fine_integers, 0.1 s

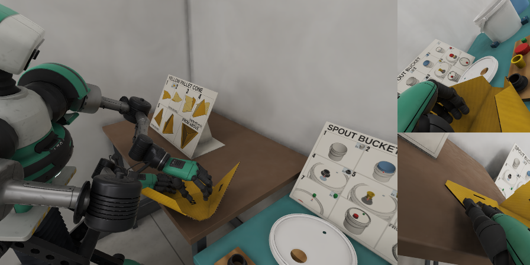R 325 133 782, 25 5 -97, 95 18 25, 31, tips 56 104 74, 27 144 96, 4 155 99, -18 146 97, -40 122 85. L 478 1 894, 37 -6 -93, -87 33 -36, 40, tips 15 -19 125, 21 -74 125, 4 -74 125, -12 -75 122, -28 -78 110. Base. Camera 483 -536 1392, 1 89 -46, 100 -4 -4
32548,13349,78241,18901,22869,3000,3083,5554,10411,7419,2661,14440,9620,420,15548,9924,-1761,14558,9653,-3962,12234,8497,47790,110,89411,-16333,23267,-3802,3967,1497,-1945,12460,2058,-7386,12530,409,-7439,12527,-1232,-7499,12179,-2766,-7755,10963,0,0,0

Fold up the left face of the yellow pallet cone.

32489,13373,78025,18908,23000,2806,2815,5567,10465,7444,2807,14360,9402,520,15048,10424,-1761,14358,9853,-3968,12235,8494,47887,-100,86580,-16265,23359,-4042,4006,1507,-1910,12464,2054,-7355,12544,411,-7399,12539,-1234,-7486,12179,-2761,-7740,10964,2,-3,-1
